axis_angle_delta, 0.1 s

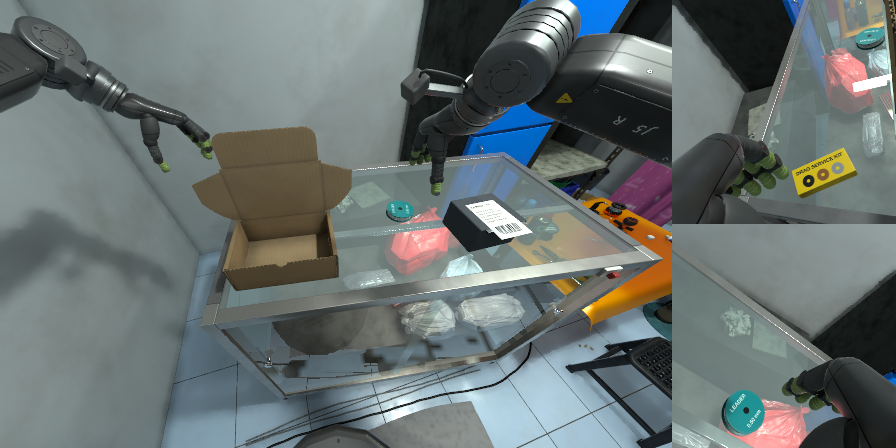R 594 -100 188, 0 0 -100, 98 21 0, 95, tips 15 -9 124, 21 100 126, 4 102 125, -12 103 122, -28 102 103. L 596 413 192, -12 -10 -99, -76 64 3, 72, tips 15 -3 124, 21 -90 125, 4 -90 125, -12 -91 122, -27 -93 108. Base. Head 8 32. Camera 187 14 424, 71 12 -69, 14 -99 -3

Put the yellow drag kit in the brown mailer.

right position: 2.9 0.1 -1.9; rotation: 0.57 -0.32 0.76 0.8; gripper: 9.5; thumb: 0.0 0.0 0.1; index: 0.0 0.2 0.0; middle: 0.0 0.0 0.0; ring: 0.0 0.0 0.0; little: 0.0 0.0 0.0
left position: 2.3 -2.5 -1.7; rotation: -0.06 0.27 -0.96 2.1; thumb: 0.0 0.0 0.0; index: 0.0 0.0 0.0; middle: 0.0 0.0 0.0; ring: 0.0 0.0 0.0; little: 0.0 0.0 0.0
base: 0.0 0.0 0.0
